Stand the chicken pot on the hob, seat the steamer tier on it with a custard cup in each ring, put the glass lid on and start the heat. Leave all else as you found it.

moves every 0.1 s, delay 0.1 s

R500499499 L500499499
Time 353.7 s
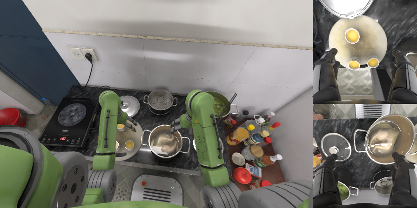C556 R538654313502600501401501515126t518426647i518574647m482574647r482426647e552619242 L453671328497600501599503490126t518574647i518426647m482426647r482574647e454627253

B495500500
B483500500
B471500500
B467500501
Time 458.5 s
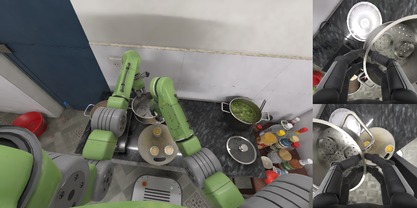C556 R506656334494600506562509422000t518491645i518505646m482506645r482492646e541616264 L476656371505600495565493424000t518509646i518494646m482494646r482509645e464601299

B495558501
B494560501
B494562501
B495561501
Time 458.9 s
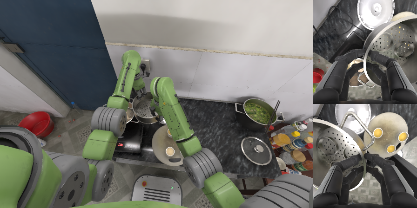C556 R506656334494600506562509422000t518491645i518505646m482506645r482493646e542616264 L476656371505600495565493424000t518509646i518494646m482494646r482509645e465601299

B495560501
B495556501
B496552501
B496547501
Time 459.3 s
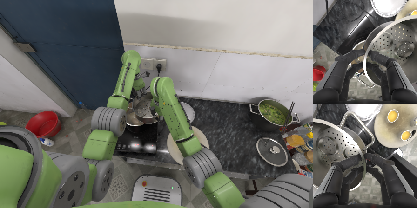C556 R507656334495600506562508422000t518491645i518505646m482506645r482493646e543616264 L477656371505600495565493424000t518509646i518494646m482494646r482509645e466601299

B497539500
B497532500
B498524500
Li499539471m499537472r499459469 B498515500
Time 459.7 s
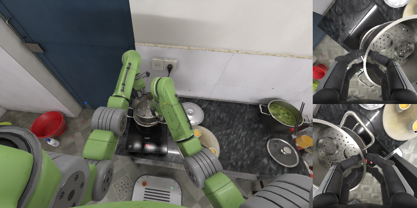C556 R507656334494600506562508422000t518491645i518505646m482506645r482493646e542616264 L477656371505600495565493424000t518509646i518494646m482494646r482509645e465601299

hold
hold
Li499539471m499537473r499459469
Li499539471m499537473r499459469
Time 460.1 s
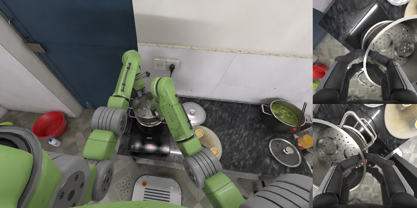C556 R507656334494600506562509422000t518491645i518505646m482506645r482493646e540616264 L477656371505600495565493424000t518509646i518494646m482494646r482509645e463601299

Li499539471m499537473r499459469
Li499539471m499537473r499459469
Li499539471m499537473r499459469
Li499538471m499537473r499459469
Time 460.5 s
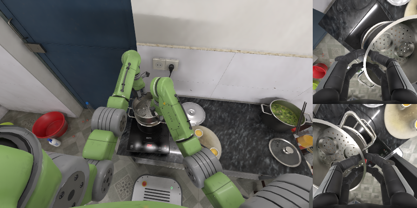C556 R506656334494600506562509422000t518491645i518505646m482506645r482493646e539616264 L476656371505600495565493424000t518509646i518494646m482494646r482509645e462601299

Li499538471m499537473r499459469
Lt501469480i499538471m499537473r499459469
Li499539471m499537473r499459469
R501500499 L501500499i499539471m499537473r499459469
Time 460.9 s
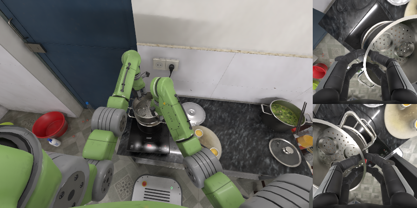C556 R506656334494600506562509422000t518491645i518505646m482506645r482493646e539616264 L476656371505600495565493424000t518509646i518494646m482494646r482508645e462601299

R500502499 L500501499i499539471m499537473r499459469
R501503499 L500502499i499539471m499537473r499459469
R501504499 L501504499501500500500i499539471m499537473r499459469
R502506499501500500500 L502505500i499539471m499537473r499458468
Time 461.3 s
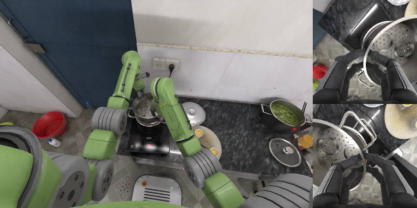C556 R507657334494600506562509422000t518491645i518505646m482506645r482492646e539617264 L477657371505600495565493424000t518509646i518494646m482494646r482509645e462602299

R502507499 L502505500
R502507498501501501500 L502505499501500501500
R502507499502501501500 L501505499
R502507498 L500506499
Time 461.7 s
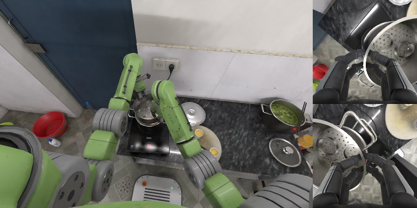C556 R507661334494600507561510421000t518491645i518505646m482506645r482492646e540619263 L477660371504600497565495424000t518509646i518494646m482494646r482509645e462603299

R501506498 L500505499501500500500i499538471m499537473r499458468
R500505498i499461470m499462471r499542468 L500504499i499539470m499537473r499458468
R500504498i499461470m499462471r499542468 L500503499
R500504499i499461470m499462472r499542468 L500504499
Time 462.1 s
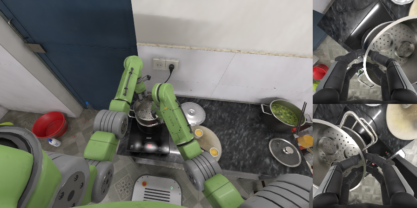C556 R507664334494599508561511422000t518491645i518505646m482506645r482492646e540621262 L477663372504600497565495424000t518509646i518494646m482494646r482509645e463605298

R501504499i499461470m499462472r499542468 L500503499
R501502499i499461470m499462472r499542468 L500502499i499538471m499537473r499458468
R501502499i499461470m499462472r499542468 L500502499i499539471m499537473r499458468
Ri499461470m499462472r499542468
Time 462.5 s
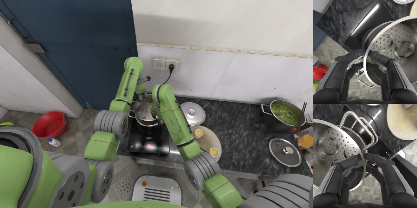C556 R507666335494599508561511421000t518491645i518505646m482506645r482492646e540622262 L477664372504600498565495424000t518509646i518494646m482494646r482509645e463606298

R500500498i499461470m499462472r499542468 L500501498i499539470m499537473r499458468
Ri499461470m499462472r499542468 Li499539471m499537473r499458468
Ri499461470m499462472r499542468 Li499539471m499537473r499458468
Ri499461470m499462472r499542468 Li499539471m499537473r499458468
Ri499461470m499462472r499542468 Li499539470m499537473r499458468
Ri499461470m499462472r499542468 Li499539470m499537473r499458468
R500500499t501515493i499478488m499478489r499524487 Lt500483491i499522488m499521489r499476487
Rt500500501i500499500m500499500r500501500 Lt500499500i500501500m500501500r500499500
Rt500499500i500501500m500501500r500499500 L500502499t500501500i500499500m500499500r500501500
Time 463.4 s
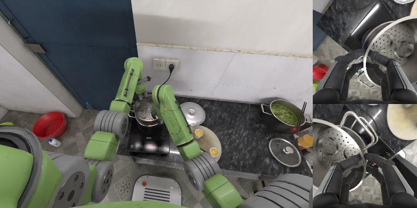C556 R507666335493599508561511421000t518490646i518506646m482507646r482492646e540622262 L477665372504600498565496424000t518509646i518494646m482494646r482509646e463606298

Rt500499500i500501500m500501500r500499500 Lt500502500i500499500m500499500r500501500
Rt500499499i500501499m500501499r500499499 Lt500502499i500499499m500499499r500501499
Rt500498499i500502499m500502499r500498499 Lt500502499i500498499m500498499r500502499
Rt500490500i500512500m500511500r500489500 Lt500509500i500488500m500489500r500509500
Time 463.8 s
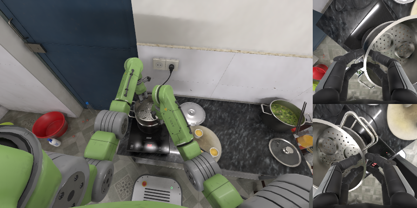C556 R507666335493599509561511421004t518488646i518508646m482509646r482490647e540622262 L477665372504600497565495424005t518512646i518491646m482492646r482512646e463606299

Rt500487500i500519500m500517500r500486500 Lt500513500i500484500m500484500r500515500
Rt500490501i500515501m500514501r500489500 Lt500510501i500487501m500487501r500511501
Rt500497501i500507501m500507501 Lr500506501
Ri500501500r500498500 Lr500501501
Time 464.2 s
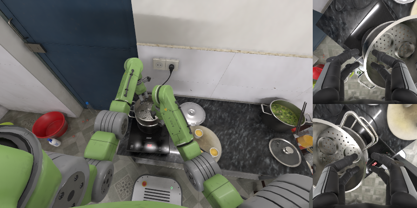C556 R507666335493599509561511421032t518476646i518524646m482524646r482477646e540622262 L477665372504600497565495424030t518524646i518478646m482478646r482524646e463606298

Rt500501500
Lt500499500
hold
R501497499t500499500 L500496498
R501493498 L500492498
R501488498 L500487498
R501484499 L501484498
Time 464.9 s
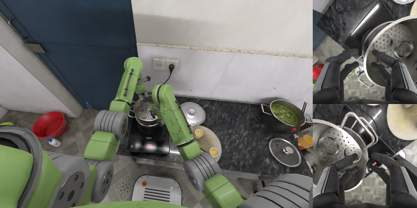C556 R507665334493599509561511421031t518476647i518524646m482524647r482476646e540622262 L477664372504600498565495424031t518524647i518476647m482477646r482524647e463606298

R501481499 L501481499
R500481499 L500481499
R500483499 L500483500
R500486499 L500486499
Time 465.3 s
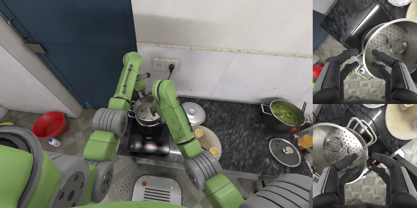C556 R507658334493599509561511421032t518476647i518524646m482524647r482476646e540618263 L477657372504600498565495424031t518524647i518476647m482477646r482524647e463602298

R500491499 L501490499
R500496499 L501495499
hold
hold
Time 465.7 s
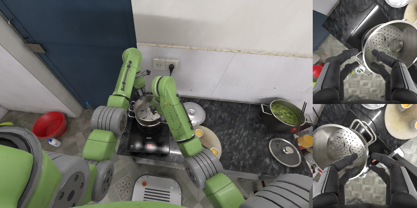C556 R507654335493599509561511421032t518476647i518524646m482524647r482476646e540616264 L477653372504600498565495424031t518524647i518476647m482477646r482524647e463600299

R508500499499500500500t500497500i500503500m500503500r500497500 L496498497
R516500498499501499500t500492500i500509500m500508500r500491500 L491497496
R523500498499502499500t500487500i500514500m500514500r500486500 L488497496
R526500499498503499500t500483500i500517500m500517500r500483500 L486496496
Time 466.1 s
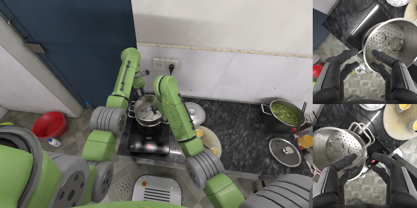C556 R510654334494600508561510421037t518473647i518526646m482527647r482474646e541616263 L476652371504600498565495424031t518524647i518476647m482477646r482524647e462600298

R530501499497503499500t500486500i500514500m500514500r500486500 L484496496
R532501499498503499500 L482495496
R534502498497503499500t500497500 L481496495
R535502497497503498500r500498500 L481496494e493503498
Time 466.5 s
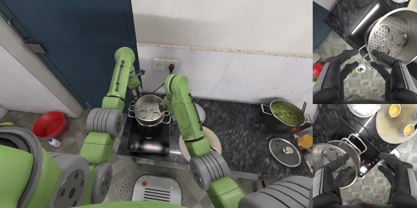C556 R522654334495600505557507418071t518456647i518543647m482543647r482457647e545615262 L469651370504600498565495424031t518524647i518476647m482477646r482524647e459599297

R537503497497504498500 L481496494
R539504498497504498500 L480497494
R539508497498504498500 L480497495
R538512497499504499500 L482498495
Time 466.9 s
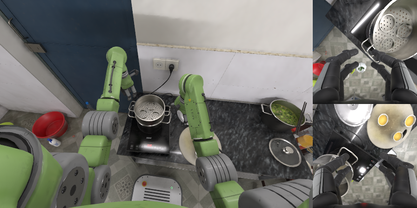C556 R538656333497600500553502415073t518455647i518544646m482544647r482455647e549614261 L460649368505600498565495424031t518524647i518476647m482477646r482524647e456600295

R539519498500505499500 L483499494
R539525498500505499500 L484498494
R538531498500504500500 L485498494
R536534498501504500500 L486498493
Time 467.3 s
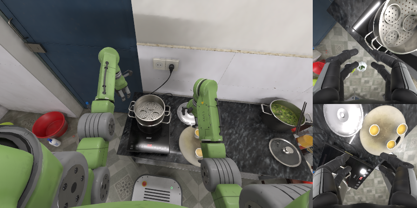C556 R555664333498600499547501412073t518455647i518544646m482544647r482455647e553618259 L452649367505600498565495424031t518524647i518476647m482477646r482524647e453600293

R531535498501504499500 L486498494
R526535497501504499500 L487499494
R521533497501504499500 L489500495
R518531496501503499500 L491500496
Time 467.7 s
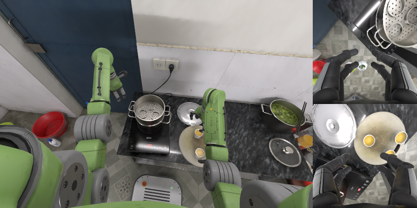C556 R568679332497600500542501409073t518455647i518544646m482544647r482455647e556624258 L446648364504600498565495424031t518524647i518476647m482477646r482524647e451600291

R514528497501502500500 L492499497
R511528498500502500500 L493499497
R509526498 L494499497
R506524498501501499500 L495500497
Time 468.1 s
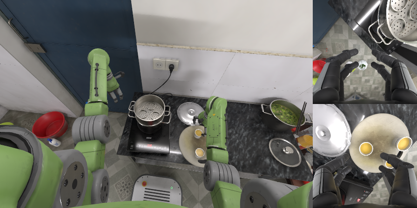C556 R574692331497600500538501408073t518455647i518544646m482544647r482455647e557628258 L443648364504600498565495424031t518524647i518476647m482477646r482524647e449600291

R504520499 L496499497
R503517498501501500500 L497499497
R502509498
hold
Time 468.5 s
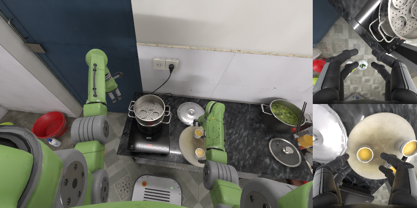C556 R576701331498600500537501407073t518455647i518544646m482544647r482455647e558631258 L441648363504600498565495424031t518524647i518476647m482477646r482524647e449601290

hold
hold
R500504500
R501510500
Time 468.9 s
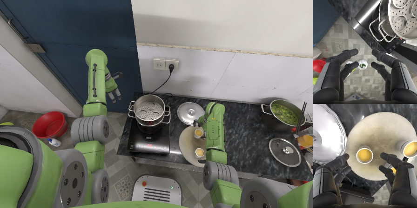C556 R577702331498600500537501407073t518455647i518544646m482544647r482455647e558631258 L441649363504600497565495424031t518524647i518476647m482477646r482524647e449601290

R501515500
R501517499
R501517499501500499500
R501517498
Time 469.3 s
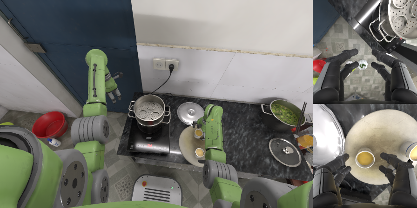C556 R577709331498600500537501407073t518455647i518544646m482544647r482455647e558632259 L441649363504600497565495424031t518524647i518476647m482477646r482524647e449601290

R500515499
R500512499
R500506499
hold
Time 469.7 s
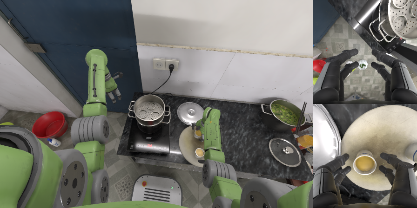C556 R577715331498600500537501407073t518455647i518544646m482544647r482455647e558634260 L441649363504600497565495424031t518524647i518476647m482477646r482524647e449601290

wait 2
Rt500503500i500497500m500497500r500503500
Rt500505500i500495500m500495500r500505500
Ri500495500
Rt500505500i500495500m500495500r500505500
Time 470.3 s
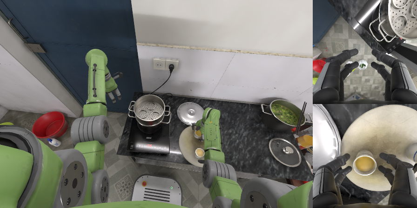C556 R577715331499600501537501407067t518458647i518542646m482541647r482458647e558634259 L441649363504600497565495424031t518524647i518476647m482477646r482524647e449601290

Rt500505500i500495500m500495500r500505500
Rt500505500i500495500m500495500r500505500
Rt500505500i500495500m500495500r500505500
Rt500505500i500495500m500495500r500505500
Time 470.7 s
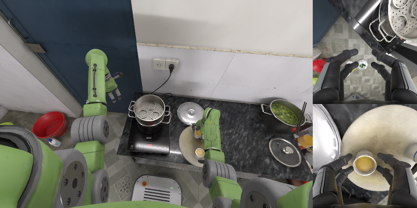C556 R577715331499600501537501407056t518464647i518536646m482536647r482464647e558634259 L441649363504600497565495424031t518524647i518476647m482477646r482524647e449601290

Rt500505500i500495500m500495500r500505500
Rt500505500i500495500m500495500r500505500
Rt500505500i500495500m500495500r500505500
Rt500505500i500495500m500494500r500505500
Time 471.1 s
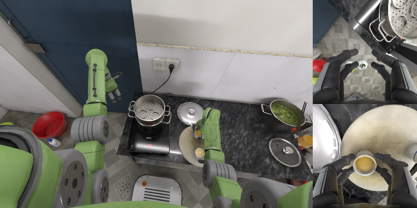C556 R577715331499600501537501407044t518470647i518531647m482531647r482469647e558634259 L441649363504600497565495424031t518524647i518476647m482477646r482524647e449601290

Rt500506500i500495500m500494500r500505500
Rt500506500i500495500m500498500r500501500
Rt500501500i500495500m500500499
Rt500504499i500496499m500494498r500505499
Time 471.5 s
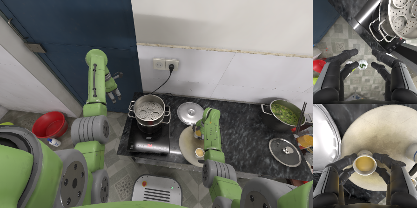C556 R577715331499600501537501407035t518475647i518526647m482528647r482471647e558634259 L441649363504600497565495424031t518524647i518476647m482477646r482524647e449601290

Rt500510497i500488496m500484495r500515496
Rt500513495i500484494m500480494r500519494
Ri500485495
Ri500485495m500481495
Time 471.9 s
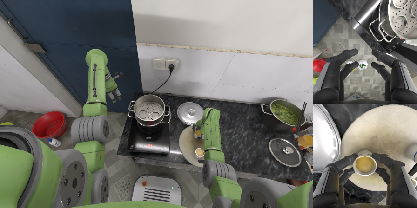C556 R577715331499600501537501407031t519477646i518524646m482526646r482474646e558634259 L441649363504600497565495424031t518524647i518476647m482477646r482524647e449601290

Ri500484495r500518495
Rt500512496m500480494
hold
Ri500483494m500479493r500519494
R500495499t500513496i500482494r500520494
R500490499m500478493
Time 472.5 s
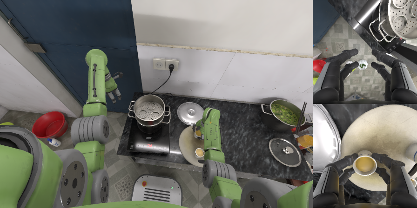C556 R577715331499600501537501407031t519477646i518524646m482526646r482474646e558634259 L441649363504600497565495424031t518524647i518476647m482477646r482524647e449601290

R499486499
R499484499t499514496i500481494m500477493r500521494
R500481500t499515495i500479493m500475492r500523492
R500479499
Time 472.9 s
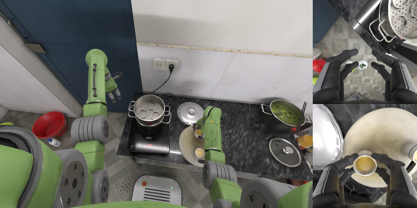C556 R577710331499600501537501407030t519477646i518524646m482526646r482474646e558633258 L441649363504600497565495424031t518524647i518476647m482477646r482524647e449601290

R499476499
R497473501500501500500
R495470502
R492467503
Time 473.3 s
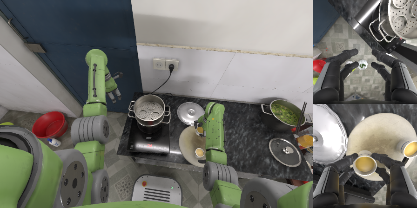C556 R576700331499600501536502407030t519477646i518523646m482526646r482474646e557631257 L441649363504600497565495424031t518524647i518476647m482477646r482524647e449601290

R488465503499500501500
R485463503
R482462503
R480462503e496483506
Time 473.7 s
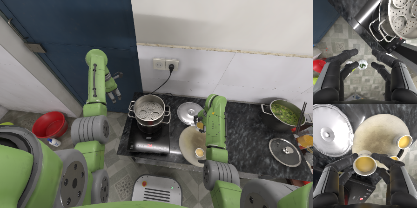C556 R572685333498600501536502407030t519477646i518523646m482526646r482474646e557627258 L441649363504600497565495424031t518524647i518476647m482477646r482524647e449601290

R478464503 Le500503502
R477466503500501500500
R474466503
R471463503 L500499499
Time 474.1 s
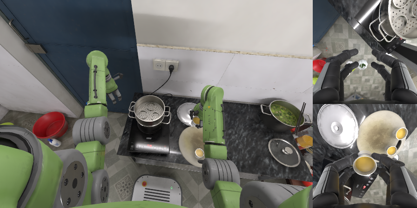C556 R563672334498600501535502406030t519477646i518523646m482526646r482474646e555623260 L441650363504600497565495424031t518524647i518476647m482477646r482524647e449603290

R468464503499501501500
R466466504
R465470505
R464475506
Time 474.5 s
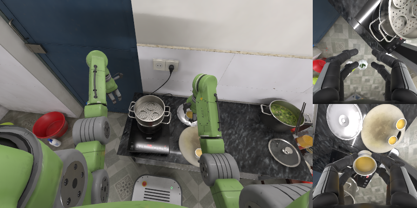C556 R549657336498600501534501406030t519477646i518523646m482526646r482474646e551615263 L441650363504600497565495424031t518524647i518476647m482477646r482524647e449603290

R462485506
R460493506e487490511
R457498505
R456498505501501500500
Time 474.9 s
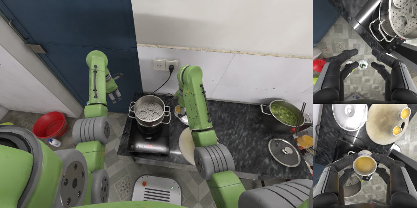C556 R533651339498600500534501406030t519477646i518523646m482526646r482474646e546611268 L441651363504600497565495424031t518524647i518476647m482477646r482524647e449603290

R453499506
R451497508
R452497508500500501500
R455497507
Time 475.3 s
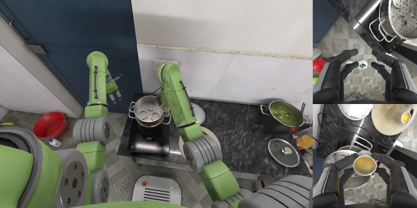C556 R513651343499600500533501406030t519477646i518523646m482526646r482474646e538610275 L441651363504600497565495424031t518524647i518476647m482477646r482524647e449604290

R460497506
R464498505
R469499504
R474501503501501501500
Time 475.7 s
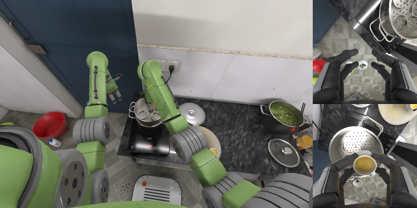C556 R495650346499600500533500406030t519477646i518523646m482526646r482474646e529607281 L441651363504600497565495424031t518524647i518476647m482477646r482524647e449603290

R478505502
R482510502
R488513501
R493516501
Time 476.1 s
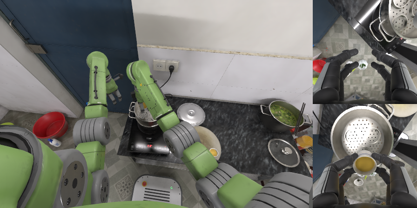C556 R484653348499600500532500405030t519477646i518523646m482526646r482474646e523607285 L441651363504600497565495424031t518524647i518476647m482477646r482524647e449603290

R498516500
R500515499
R501514499
R501513499
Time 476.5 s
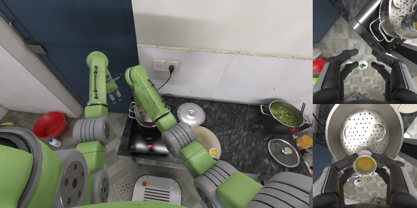C556 R482660348498600500532501405030t519477646i518523646m482526646r482474646e522610285 L441651363504600497565495424031t518524647i518476647m482477646r482524647e449603290

R501511499i501479493m501476492r501524492
R502509499
R502505499
R501501499
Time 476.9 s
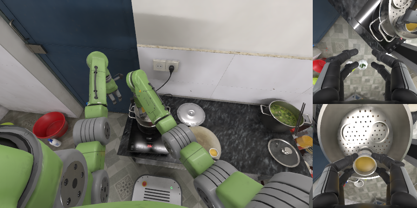C556 R482665348498600500532501405030t519477646i518523646m482526646r482474646e522613285 L441651363504600497565495424031t518524647i518476647m482477646r482524647e449603290

hold
hold
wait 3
R502499498
Ri501479492m501476492r501523491
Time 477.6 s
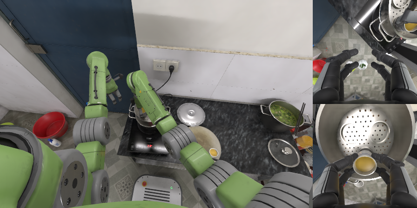C556 R482666348498600501532501405030t519477646i518523646m482526646r482474646e522613285 L441651363504600497565495424031t518524647i518476647m482477646r482524647e449603290

Ri501479492m501476492r501523491
R501498499i501479492m501476492r501523491
Ri501479492m501476492r501523492
R501500499i501479492m501476492r501523492
R501502498i501479492m501476492r501523492
R502503498i501479492m501476492r501523492
